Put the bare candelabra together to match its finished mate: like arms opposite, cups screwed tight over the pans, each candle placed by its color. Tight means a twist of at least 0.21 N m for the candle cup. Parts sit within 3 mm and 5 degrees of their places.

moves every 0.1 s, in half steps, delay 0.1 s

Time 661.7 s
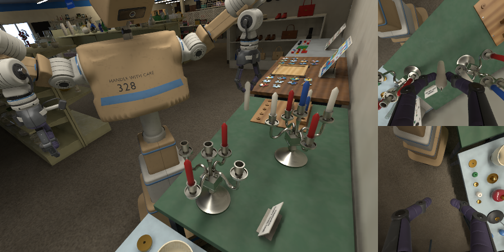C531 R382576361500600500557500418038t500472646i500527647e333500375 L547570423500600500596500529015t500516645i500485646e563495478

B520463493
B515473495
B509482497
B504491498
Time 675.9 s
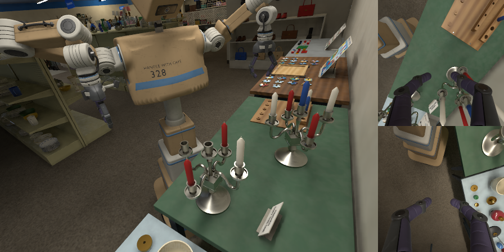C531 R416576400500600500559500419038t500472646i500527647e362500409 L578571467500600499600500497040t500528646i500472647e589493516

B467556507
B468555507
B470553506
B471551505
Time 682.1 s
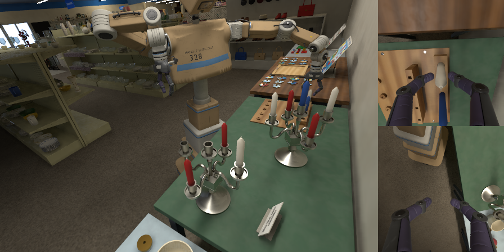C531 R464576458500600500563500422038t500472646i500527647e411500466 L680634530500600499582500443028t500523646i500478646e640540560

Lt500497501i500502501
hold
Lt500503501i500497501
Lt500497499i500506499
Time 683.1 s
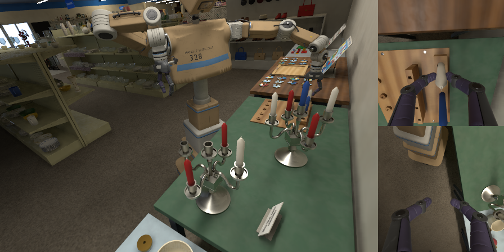C531 R464576458500600500563500422038t500472646i500527647e411500466 L680634530500600499582500443015t500517645i500485646e640540560

L496494501
L496488501
L497478503
L497470503
L496456501
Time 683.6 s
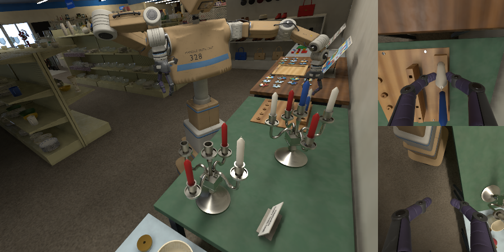C531 R464576458500600500563500422038t500472646i500527647e411500466 L680633530500600499582500443015t500517645i500485646e640539561

L494446503
L485434508
L475428514
L462422523501498501500
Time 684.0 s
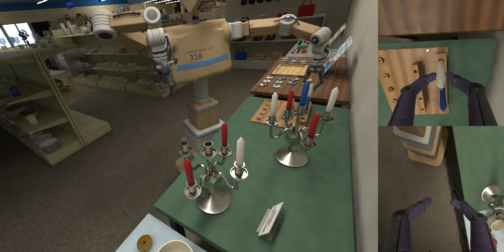C531 R464576458500600500563500422038t500472646i500527647e411500466 L680623530500600499582499443015t500517645i500485646e642532565

L452420527501496501500
L438426518501488501500e502464550
L426438507501478501500e498466537
L417446497501468501500e496464522
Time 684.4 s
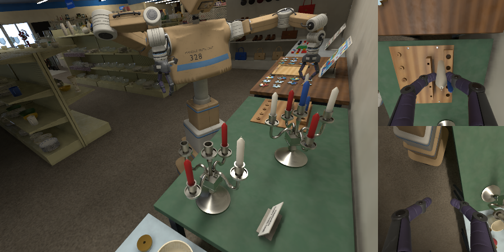C531 R464576458500600500563500422038t500472646i500527647e411500466 L671607534500600499585499447015t500517645i500485646e643524578

L408450491501464501500e494462511
L407454489501462501500e491462502
L407456489503462503500e490462495
L407454489501460504500e487456488
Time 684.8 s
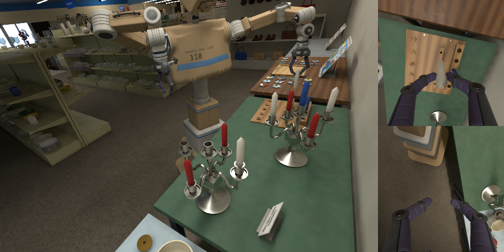C531 R464576458500600500563500422038t500472646i500527647e411500466 L653597532501600499595498468015t500517645i500485646e642517583

L406454488500460503500e485456484
L404454489500460503500e481452482
L406454491500462503500e481454476
L408456491501462504500e479456473
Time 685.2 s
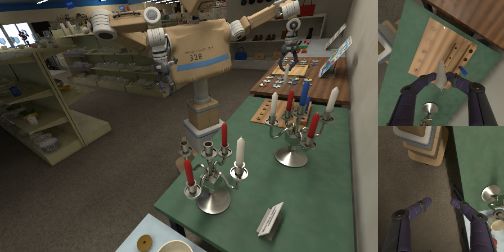C531 R464576458500600500563500422038t500472646i500527647e411500466 L635588530501600499600499496015t500517645i500485646e639508581

L407454489501462504500e473448470
L407456489501460504500e468446467
L409454488500462503500
L423462491501468501500
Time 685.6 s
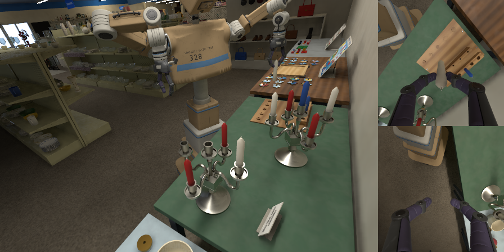C531 R463576458500600500563500422038t500472646i500527647e411500466 L616579527501600499597499523015t500517645i500485646e634497577

L438470494501474501500
L458480498501482504500
L473486500501488504500
L487492501
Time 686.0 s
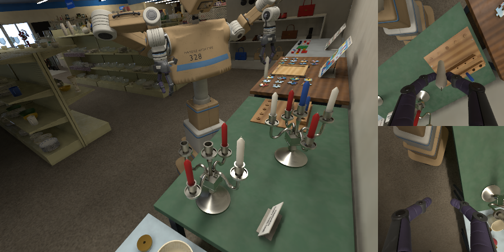C531 R463576458500600500563500422038t500472646i500527647e411500466 L603573525501600500591499541015t500517645i500485646e629491572

hold
hold
hold
hold
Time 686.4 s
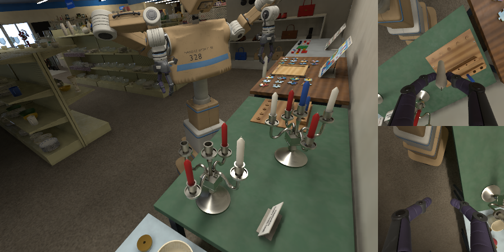C531 R463576458500600500563500422038t500472646i500527647e411500466 L602572525500600500590500543015t500517645i500485646e628490571

hold
L500500503
hold
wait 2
L500496503 B501499500
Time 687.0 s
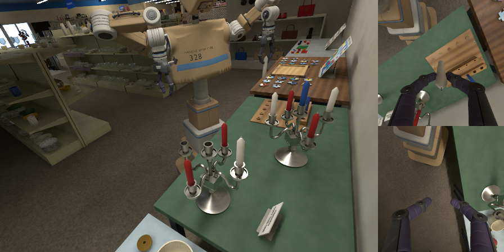C531 R463576458500600500563500422038t500472646i500527647e411500466 L602573525500600500590500543015t500517645i500485646e629491571

B503494500
B507487500
L496498498 B510479500
B514472500
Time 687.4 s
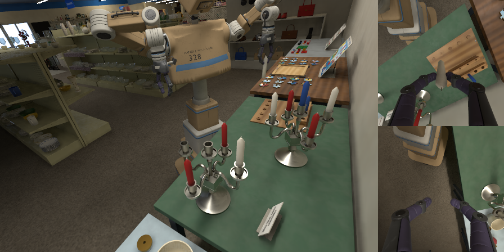C531 R462576455500600500563500422038t500472646i500527647e409500464 L600573523500600500590500543015t500517645i500485646e627491569

B518465500
L497496500499500499500 B522458500
B524452500
B526448500
